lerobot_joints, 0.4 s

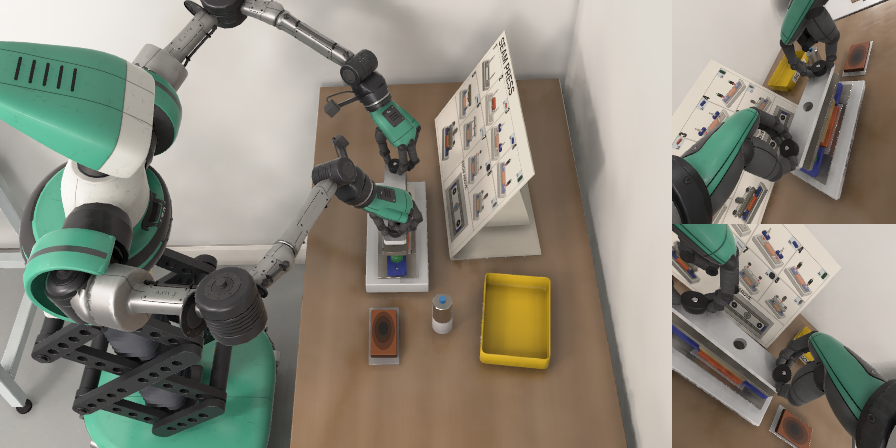R joints 112 20 -100 91 -113 68 -110, 583 33 951, 0 1 -100, 99 14 0, 23, tips 8 28 123, 24 64 124, 6 68 125, -10 41 57, -22 41 51. L joints -47 128 51 95 116 -41 -12, 585 202 952, 0 0 -100, -74 67 0, 23, tips 18 -27 124, 24 -67 126, 6 -64 125, -10 -42 57, -22 -42 51. Torso joints 205. Base. Camera 627 -962 2227, -10 61 -78, 99 5 -9
{"right_j1.pos": 112.4, "right_j2.pos": 20.1, "right_j3.pos": -100.4, "right_j4.pos": 91.3, "right_j5.pos": -113.3, "right_j6.pos": 67.8, "right_j7.pos": -109.5, "right_grip.pos": 24, "right_thumb_x.pos": 8.4, "right_thumb_y.pos": 28.1, "right_thumb_z.pos": 123.5, "right_index_x.pos": 24.1, "right_index_y.pos": 63.9, "right_index_z.pos": 124.5, "right_middle_x.pos": 6.4, "right_middle_y.pos": 67.8, "right_middle_z.pos": 125.1, "right_ring_x.pos": -9.7, "right_ring_y.pos": 41.5, "right_ring_z.pos": 56.9, "right_little_x.pos": -21.6, "right_little_y.pos": 40.6, "right_little_z.pos": 51.4, "left_j1.pos": -47.1, "left_j2.pos": 127.5, "left_j3.pos": 51.1, "left_j4.pos": 95.3, "left_j5.pos": 116.2, "left_j6.pos": -40.8, "left_j7.pos": -12.2, "left_grip.pos": 24, "left_thumb_x.pos": 17.6, "left_thumb_y.pos": -26.9, "left_thumb_z.pos": 124.3, "left_index_x.pos": 24.0, "left_index_y.pos": -66.5, "left_index_z.pos": 125.6, "left_middle_x.pos": 5.9, "left_middle_y.pos": -64.1, "left_middle_z.pos": 124.8, "left_ring_x.pos": -10.1, "left_ring_y.pos": -41.9, "left_ring_z.pos": 56.6, "left_little_x.pos": -21.7, "left_little_y.pos": -41.7, "left_little_z.pos": 51.3, "t1.pos": 204.7, "forward.pos": 0.0, "left.pos": 0.0, "turn_left.pos": 0.0}

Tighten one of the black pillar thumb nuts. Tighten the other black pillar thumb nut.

{"right_j1.pos": 113.2, "right_j2.pos": 16.6, "right_j3.pos": -101.0, "right_j4.pos": 89.2, "right_j5.pos": -114.1, "right_j6.pos": 75.0, "right_j7.pos": -98.3, "right_grip.pos": 7, "right_thumb_x.pos": 21.7, "right_thumb_y.pos": 59.3, "right_thumb_z.pos": 111.3, "right_index_x.pos": 21.4, "right_index_y.pos": 50.7, "right_index_z.pos": 119.8, "right_middle_x.pos": 5.4, "right_middle_y.pos": 48.8, "right_middle_z.pos": 118.1, "right_ring_x.pos": -10.2, "right_ring_y.pos": 42.3, "right_ring_z.pos": 56.1, "right_little_x.pos": -21.7, "right_little_y.pos": 41.8, "right_little_z.pos": 51.3, "left_j1.pos": -52.9, "left_j2.pos": 127.4, "left_j3.pos": 57.6, "left_j4.pos": 89.8, "left_j5.pos": 125.0, "left_j6.pos": -46.9, "left_j7.pos": -31.4, "left_grip.pos": 8, "left_thumb_x.pos": 18.4, "left_thumb_y.pos": -59.8, "left_thumb_z.pos": 111.3, "left_index_x.pos": 21.6, "left_index_y.pos": -47.1, "left_index_z.pos": 119.2, "left_middle_x.pos": 5.4, "left_middle_y.pos": -49.8, "left_middle_z.pos": 118.8, "left_ring_x.pos": -10.3, "left_ring_y.pos": -43.0, "left_ring_z.pos": 55.5, "left_little_x.pos": -21.2, "left_little_y.pos": -41.2, "left_little_z.pos": 51.7, "t1.pos": 204.9, "forward.pos": 0.0, "left.pos": -0.1, "turn_left.pos": 0.0}
